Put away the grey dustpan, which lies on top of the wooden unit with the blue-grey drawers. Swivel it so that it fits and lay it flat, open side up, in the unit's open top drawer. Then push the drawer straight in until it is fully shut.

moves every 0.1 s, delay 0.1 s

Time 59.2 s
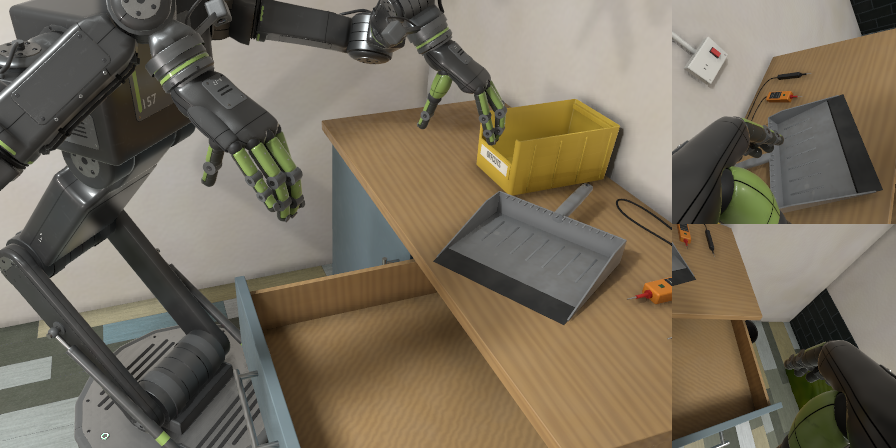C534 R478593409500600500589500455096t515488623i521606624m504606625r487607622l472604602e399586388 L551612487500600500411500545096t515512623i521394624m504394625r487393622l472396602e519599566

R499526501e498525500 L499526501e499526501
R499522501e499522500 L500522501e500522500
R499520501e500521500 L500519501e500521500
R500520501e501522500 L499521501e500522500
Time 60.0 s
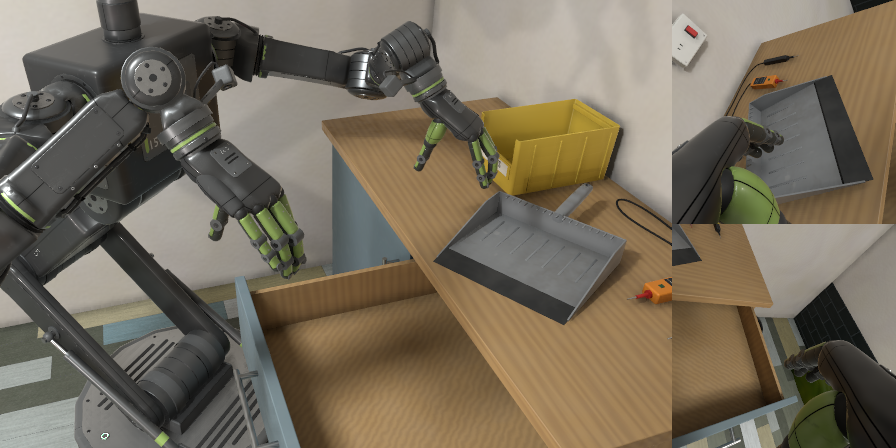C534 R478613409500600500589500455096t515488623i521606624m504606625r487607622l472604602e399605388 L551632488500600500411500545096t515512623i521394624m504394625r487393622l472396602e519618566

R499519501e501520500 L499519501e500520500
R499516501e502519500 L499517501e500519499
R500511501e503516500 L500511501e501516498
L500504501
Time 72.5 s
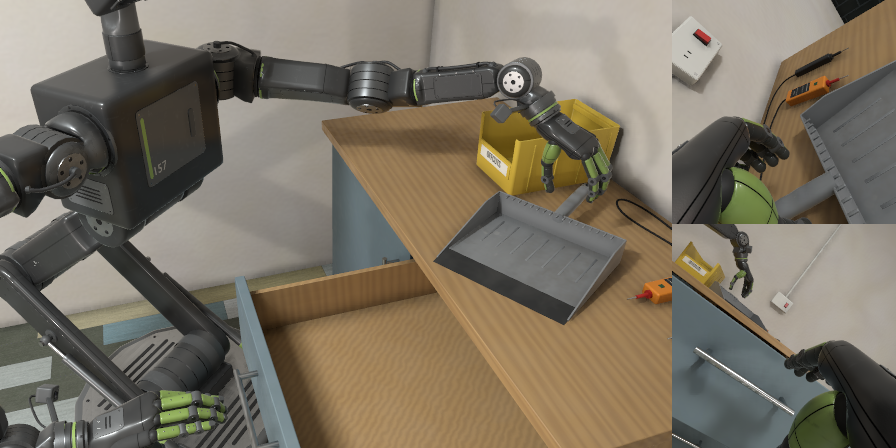C534 R452684396571567523563425521096t515488623i521606624m504606625r487607622l472604602e359614394 L608646498516598493427517566061t515491624i521415625m504415625r488415621l472413609e520619555

L499515501t500493500i500504500
L499514501t500499500i500502500m500503500r500503500l500502500
L499514502t500495500i500503500m500502500
L500513502t500501500i500501500m500502500l500502500
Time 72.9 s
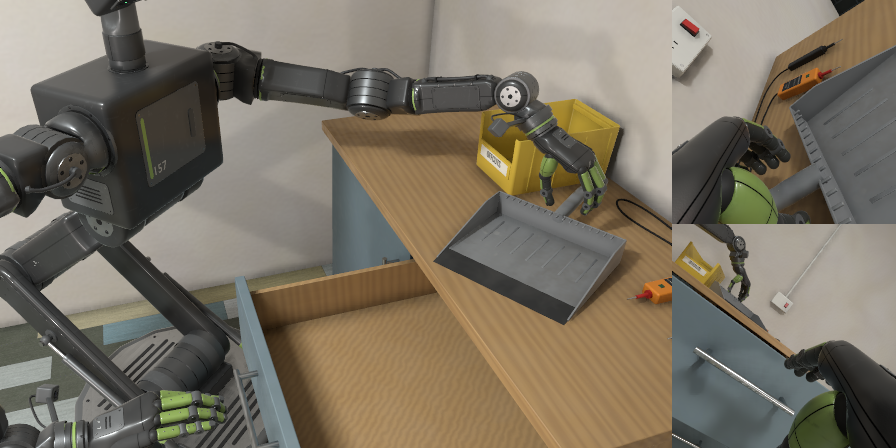C534 R452684396571567523563425521096t515488623i521606624m504606625r487607622l472604602e359614394 L608653498516598493427517566052t515486624i521419625m504418625r488418622l472416609e520623555

L500510501
L499507500
hold
hold
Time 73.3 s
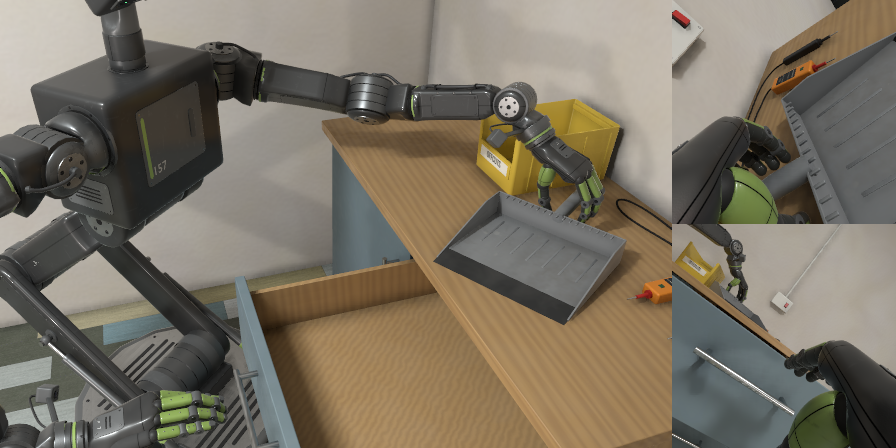C534 R452684396571567523563425521096t515488623i521606624m504606625r487607622l472604602e359614394 L608657498516598493427517566052t515486624i521420625m504420625r488419622l472417609e519626556

hold
hold
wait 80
L498498499t500496500i500504500m500504500r500505500l500504500
L496497498t500492500m500502500r500507500l500506500
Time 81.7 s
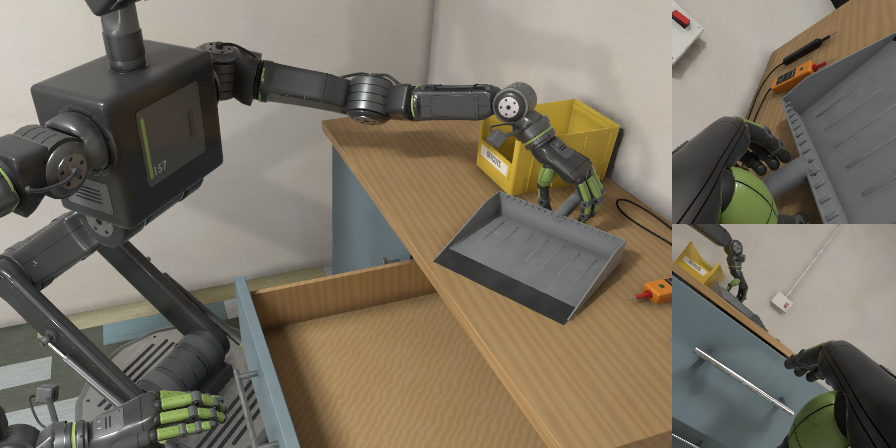C534 R452684396571567523563425521096t515488623i521606624m504606625r487607622l472604602e359614394 L608657498516598493427517566052t515486624i521420625m504420625r488419622l472417609e519626556

L496498499t500496500i500504500m500504500r500504500l500504500
Lt500496500i500505500m500505500r500505500l500505500
Lt500496500i500505500m500505500r500505500l500505500
Li500505500m500505500r500505500l500505500
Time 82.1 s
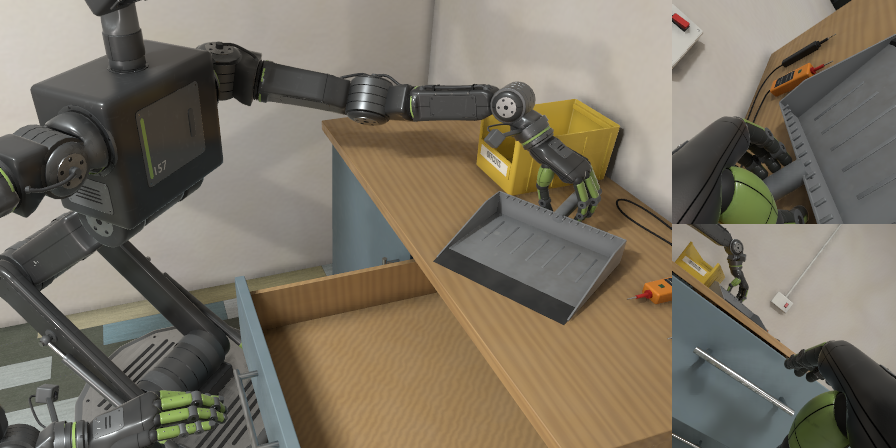C534 R452684396571567523563425521096t515488623i521606624m504606625r487607622l472604602e359614394 L607656497516598493427517566041t515481624i521425625m504425625r488425622l472423609e519627556

Lt500496500i500505500m500505500r500505500l501505500
Lt500496500i500505500m500505500r500505500l501505500
Lt500496500i500505500m500505500r500505500l500505500
Lt500495500i500505500m500505500r500505500l500505500
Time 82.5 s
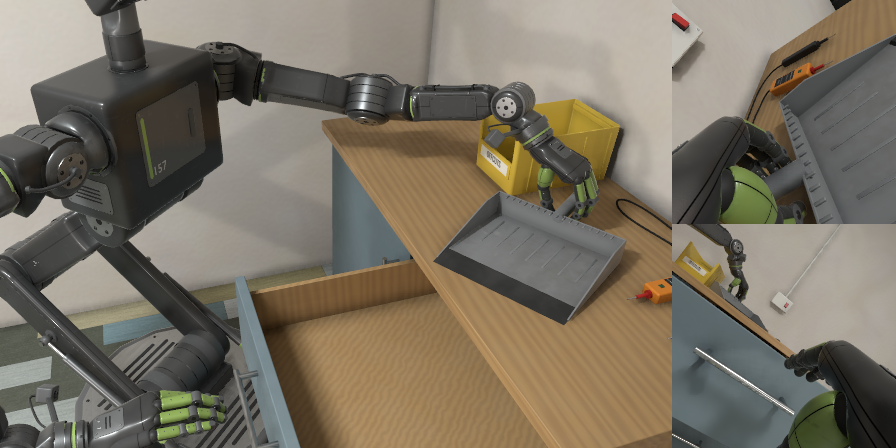C534 R452684396571567523563425521096t515488623i521606624m504606625r487607622l472604602e359614394 L607657497516598493427517566029t515476625i521432625m504431625r488432622l473430609e519627556

Lt499495500i500505500m500505500r500505500l500505500
L500499501t499495500i500505500m500505500r500505500l500505500
Lt499500500i500506500m500505500r499500500l500501500
Li500501500m500505500r500499500l500499500
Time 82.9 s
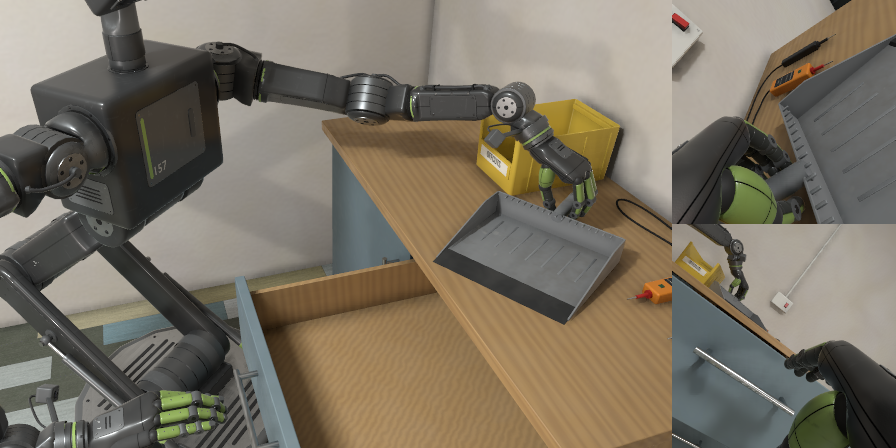C534 R452684396571567523563425521096t515488623i521606624m504606625r487607622l472604602e359614394 L607657497516598493427517566020t515472625i521438626m504437626r488437622l472436609e519627556

Lt501486497i500505498m500502499r500502499l500501500
Lt503471490i500512495m500505497r500504499
Lt505459481i499519492m500509495r500505498l500503499
Li499520491m500510495l501503499
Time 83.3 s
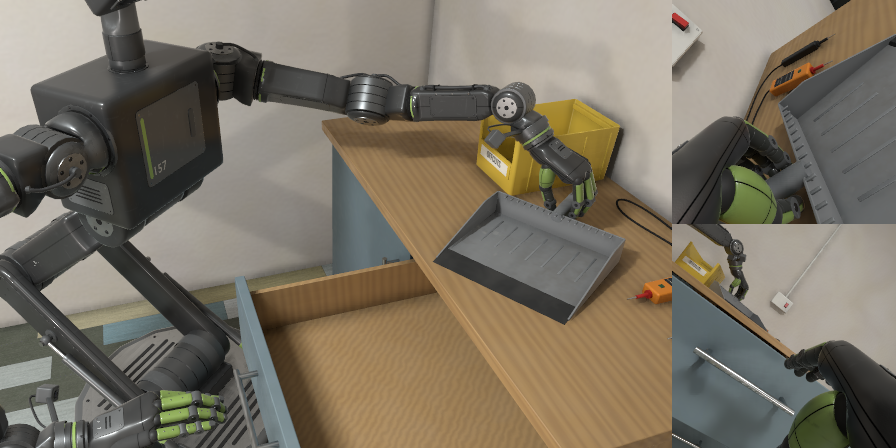C534 R452684396571567523563425521096t515488623i521606624m504606625r487607622l472604602e359614394 L607657497516598493427517566016t515470625i521439625m504439625r487438621l472436610e519627556

Li499521491m500511495r501505499
Li499522491r501504499
L499497501l500501500
Lr500504499
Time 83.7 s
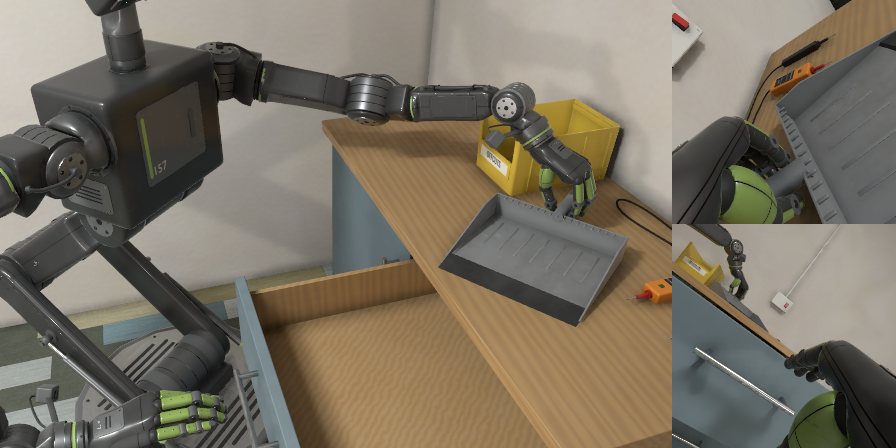C534 R452684396571567523563425521096t515488623i521606624m504606625r487607622l472604602e359614394 L607657497517598492427517566015t517469624i522439625m504439625r488439621l473438609e519627556

hold
hold
hold
hold
Lt502462482r501505498
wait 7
Lt501462482i498523490r500504499l501501500
hold
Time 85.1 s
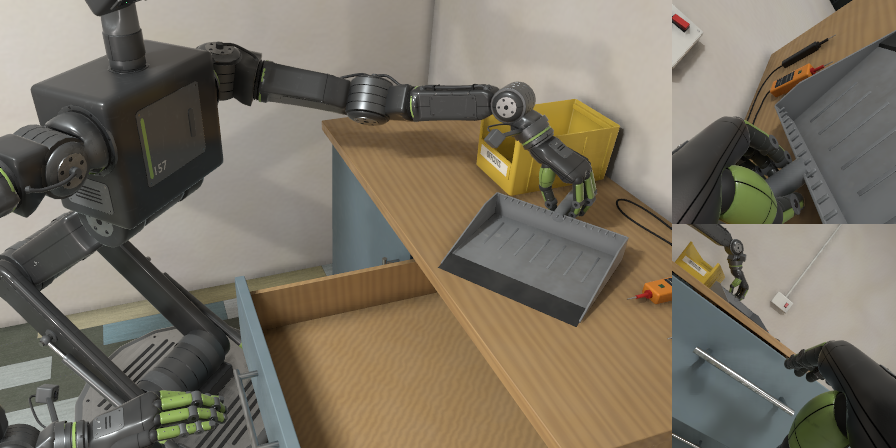C534 R452684396571567523563425521096t515488623i521606624m504606625r487607622l472604602e359614394 L607656497517598492427517566015t517469624i523439625m503439625r488440621l472438609e519627556

hold
hold
Lt502461481i489521490m501509496r500505498
hold
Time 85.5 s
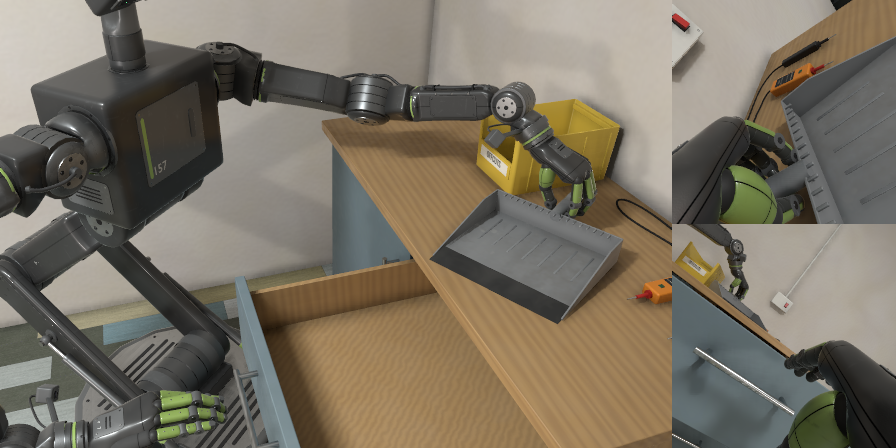C534 R452684396571567523563425521096t515488623i521606624m504606625r487607622l472604602e359614394 L607656497517598493427517566014t515470625i530442625m504440625r488439622l473437609e519627556

hold
Lt506477488i502514494m500505498l499501500
Ll499501500
Li501515493
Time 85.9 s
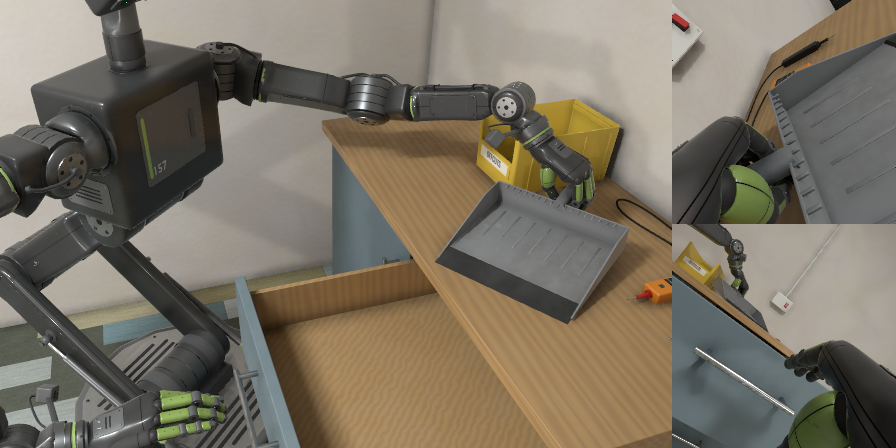C534 R452684396571567523563425521096t515488623i521606624m504606625r487607622l472604602e359614394 L607656497516598493427517566000t513452619i522448623m504446622r488444620l473439609e519627556

Li496515493m501506498l500502500
L499498501499500500500i495515493m501506498l501503499
Lt504482490l502503499
R500498502 Li495513494m500506498
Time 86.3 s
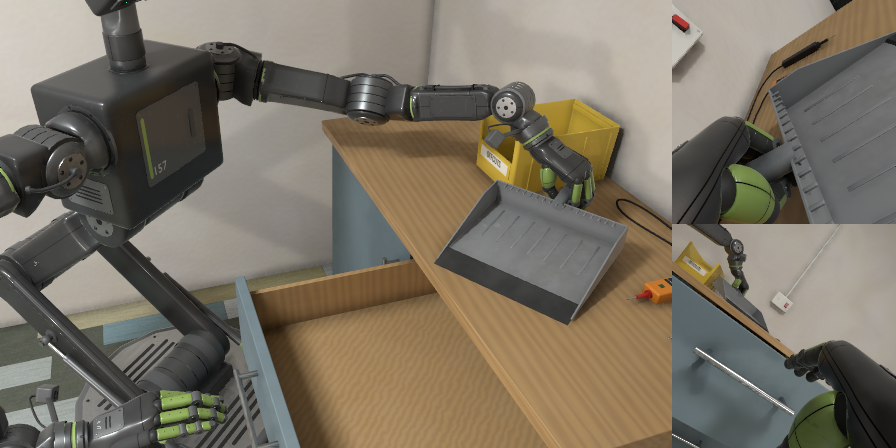C534 R452684396571567523563425521096t515488623i521606624m504606625r487607622l472604602e359614394 L607656497517598492427517566000t514449618i522451622m504447623r488444620l473440609e519627556

Lt506482490l502500500
Lt507481490i499515493
Lm501507497l500499500
Lt506481489i498516492
Ll500499500
hold
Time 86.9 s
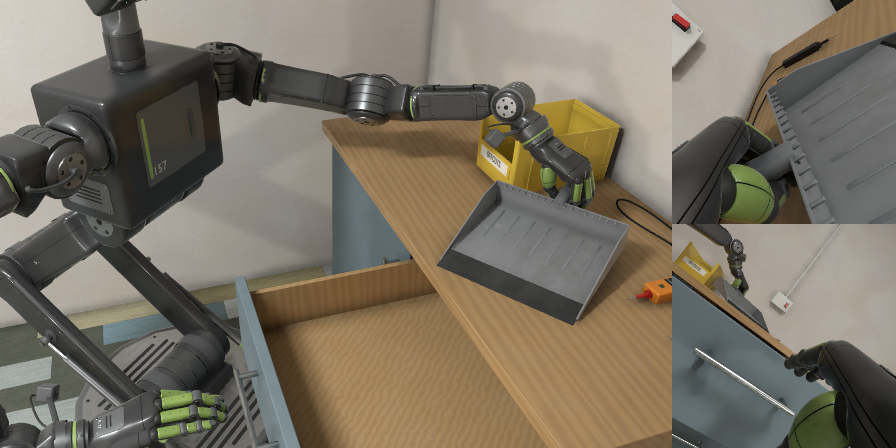C534 R452683396571567523563425521096t515488623i521606624m504606625r487607622l472604602e359613394 L607656497516598492427518566000t513449618i522450623m504447623r488444620l475440608e519627557

Lt507480489m501508497
Ll500499500
Lt508480489
hold
Lt508479488
Ll498498501
hold
Lt509479488l499500500
Ll500502499
Ll501502499
hold
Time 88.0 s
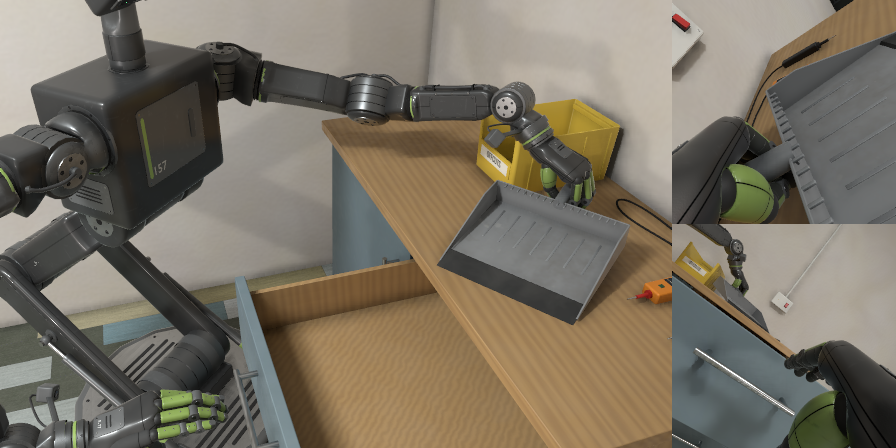C534 R452683396571567523563425521096t515488623i521606624m504606625r487607622l472604602e359613394 L607656497516598492427518566000t512449619i520450623m504447624r488444620l474439608e519627557

Ll501499500
Li499517491
Ll498499501
Ll498499501
Li498518490
Ll501502500
Ll502503499
Li498517491
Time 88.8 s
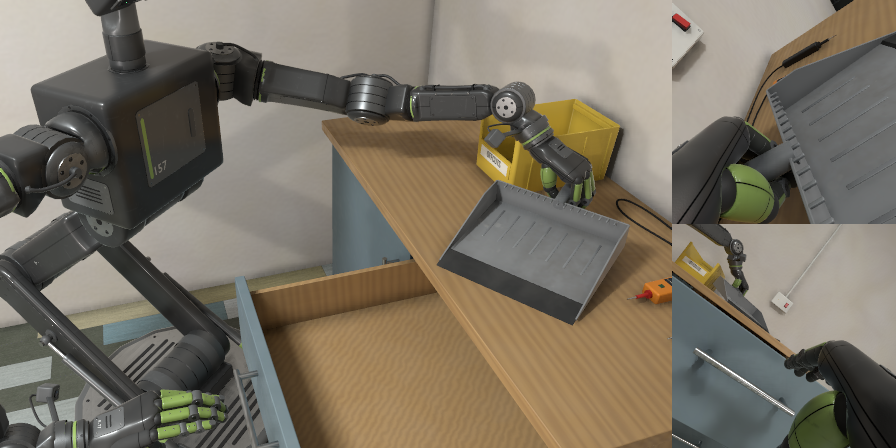C534 R452683396571567523563425521096t515488623i521606624m504606625r487607622l472604602e359613394 L607656497516598492427518566000t513449619i521451623m504447624r488444620l473438609e519627557

Ll501501500
Li498518491l501499500
hold
Li498518490
Lm501509496l500499500
Lt509479488i498518490l498498500
Li499517491l497499500
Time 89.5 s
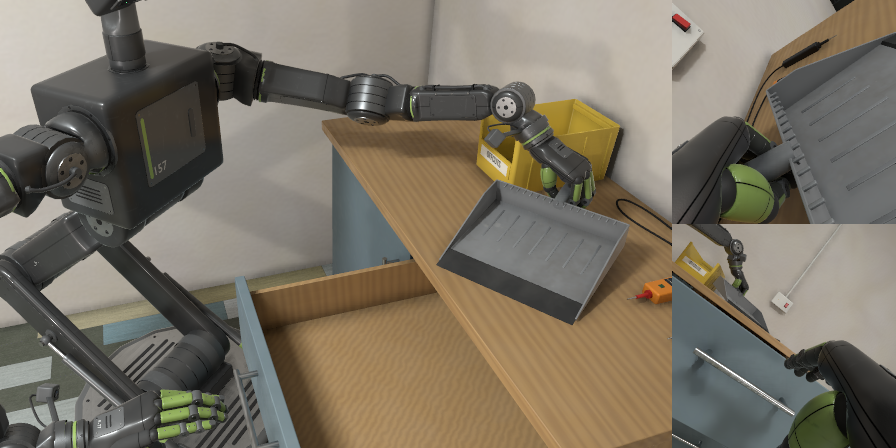C534 R452683396571567523563425521096t515488623i521606624m504606625r487607622l472604602e359613394 L607656497516598492427518565000t513449619i521452623m504447624r488444620l475439608e519627557

Lt510478487
hold
Lm500509496
hold
hold
Lt511478487
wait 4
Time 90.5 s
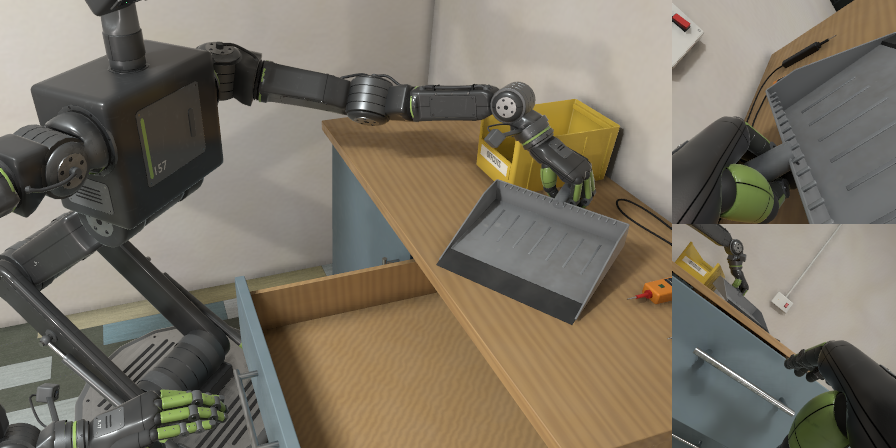C534 R452683396571567523563425521096t515488623i521606624m504606625r487607622l472604602e359613394 L607656497516598492426518565000t513449619i521452623m503447624r488444620l472438608e519627557

hold
Lt512478487
hold
hold
hold
hold
Li499517491
hold
hold
Lt512478487i499518490
hold
hold
Lt513478487i499517491
hold
hold
hold
hold
hold
hold
hold
hold
hold
hold
hold
hold
hold
Lt514478487
hold
hold
Li499518490
hold
Lt514477486
hold
hold
hold
Lt515477486
hold
hold
hold
hold
hold
hold
hold
hold
Lt516477486
hold
hold
hold
Li499518491
hold
Lm501509496
Li499518490
hold
Lt516476485
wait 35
L500496501
L500494501499500501500
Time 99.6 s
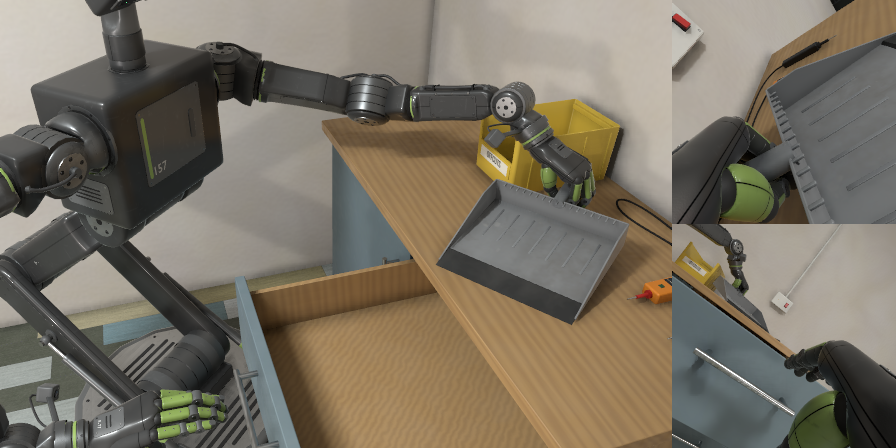C534 R452683396571567523563425521096t515488623i521606624m504606625r487607622l472604602e359613394 L607656497516598492426518565000t513449619i521452623m503448624r488444620l472438608e519627557

L499491500498500501500
L498489500498500502500
L498486500497500502500l501501500
L497485499496500503500
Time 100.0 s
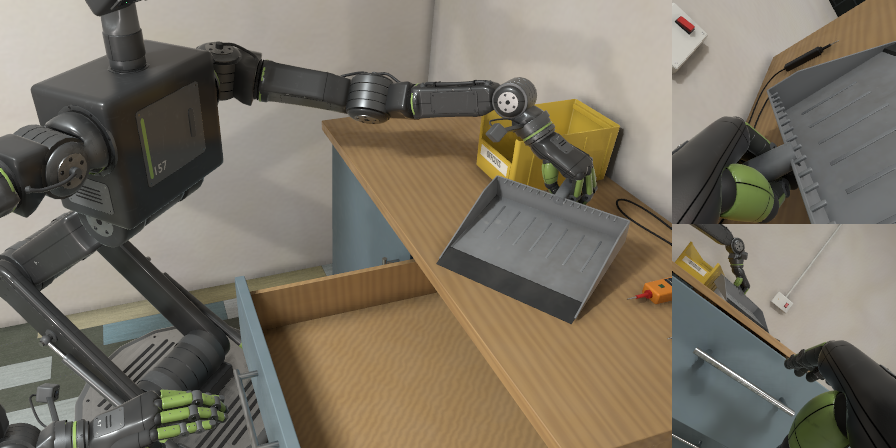C534 R452683396571567523563425521096t515488623i521606624m504606625r487607622l472604602e359613394 L606654496515598490426517565000t513449619i521452623m503448624r488444620l472437608e520625556

L496486499496500503500
L496486498496500503500
L496486498496500503500
L495486498495500503500
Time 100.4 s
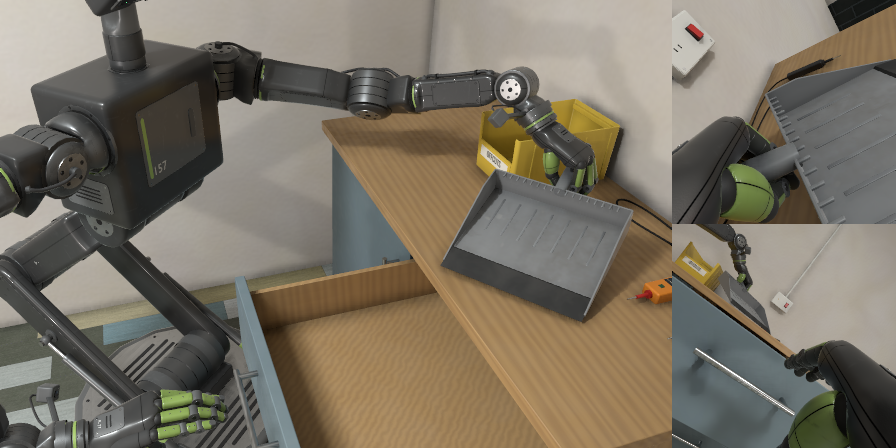C534 R452683396571567523563425521096t515488623i521606624m504606625r487607622l472604602e359613394 L605648495511598485426518564000t513449619i521452623m503448624r488444620l473438608e520623555

L494488498495500503500
L495490498496500503500
L496492499
L497494499498500502500
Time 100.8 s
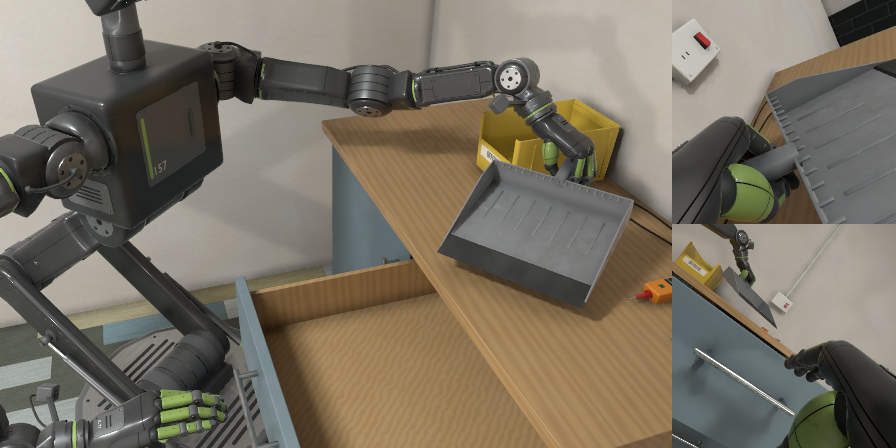C534 R452683396571567523563425521096t515488623i521606624m504606625r487607622l472604602e359613394 L603644493507598480425518563000t513449619i521452623m503448624r488444620l473438608e520621556

L498496501
L499497501
hold
L499498501l501500500
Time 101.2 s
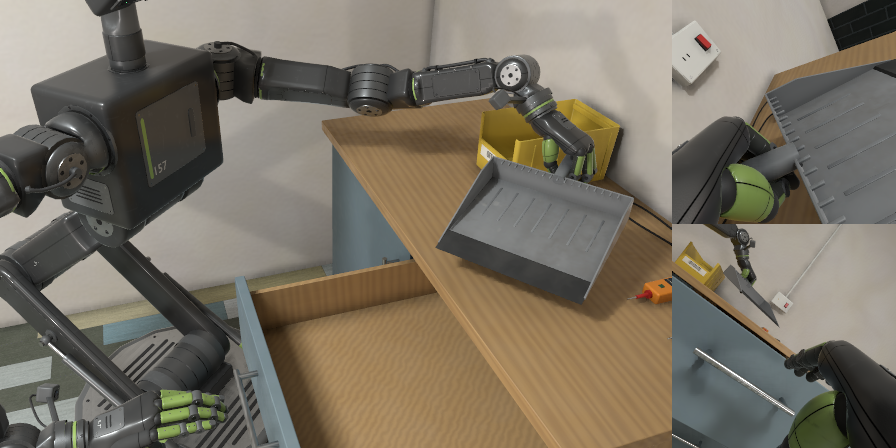C534 R452683396571567523563425521096t515488623i521606624m504606625r487607622l472604602e359613394 L602642493506598479425518563000t513449619i521452623m503448624r488444620l473438608e520621555

hold
hold
Ll500499500
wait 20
Lt516476484
hold
hold
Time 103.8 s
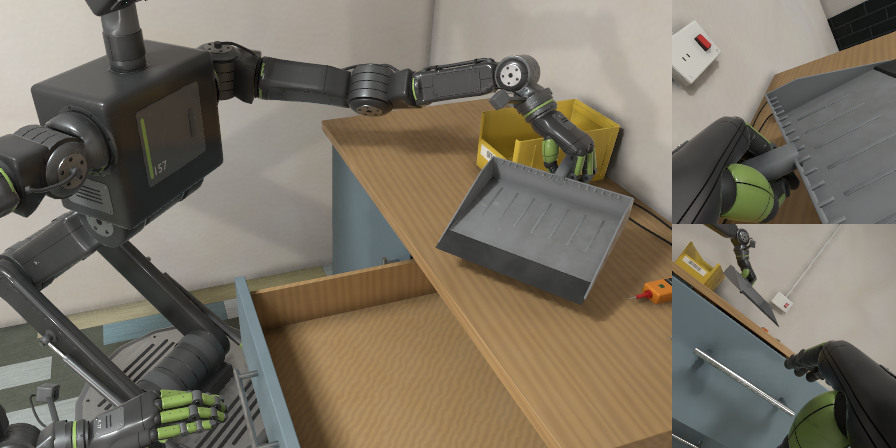C534 R452683396571567523563425521096t515488623i521606624m504606625r487607622l472604602e359613394 L602642493506598479425518563000t513449619i521452623m503448624r488444620l474437608e520621555

hold
hold
Li499518490
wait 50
Lt516475484
hold
Ll500499501
hold
hold
Ll500502500
hold
hold
Ll500501499
hold
hold
Ll500499500
hold
hold
hold
Ll500499500
